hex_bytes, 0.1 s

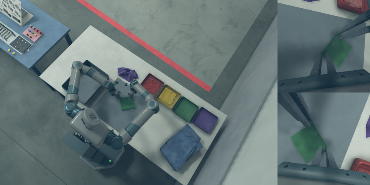R 31 2151 731, -8 98 -16, 47 18 86, 18. L -102 2148 711, 35 92 -19, 80 -40 -44, 18. Base. Camera 2976, 5 94 34, 100 -5 0

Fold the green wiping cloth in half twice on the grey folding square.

7FF80B8047AC8027FFDCD7FA7F07E48238007FFDC2800800800
